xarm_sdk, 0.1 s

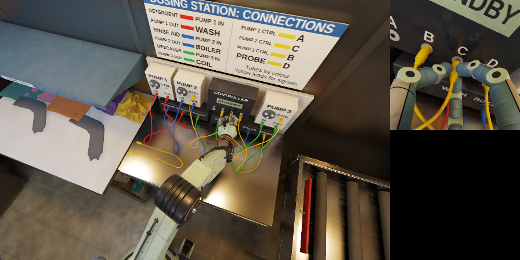R 748 -99 1082, 95 10 -28, 7 -99 -15, 7, tips 0 -12 145, 10 5 144, -9 6 144. Base. Camera 199 -141 1909, 44 20 -88, 38 -93 -2
arm.set_servo_cartesian([748.1, -99.5, 1082.4, -152.4, -71.6, -22.6])
arm.set_gripper_position(39)
arm.move_thumb(0.0, -12.3, 144.8)
arm.move_index(9.6, 4.6, 144.2)
arm.move_middle(-8.7, 6.4, 143.9)
base.move(0.0, 0.0, 0.0)

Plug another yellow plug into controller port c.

arm.set_servo_cartesian([754.1, -98.7, 1081.3, -152.5, -71.5, -22.4])
arm.set_gripper_position(84)
arm.move_thumb(0.0, 10.2, 130.3)
arm.move_index(-16.9, -11.4, 122.2)
arm.move_middle(15.8, -9.6, 122.9)
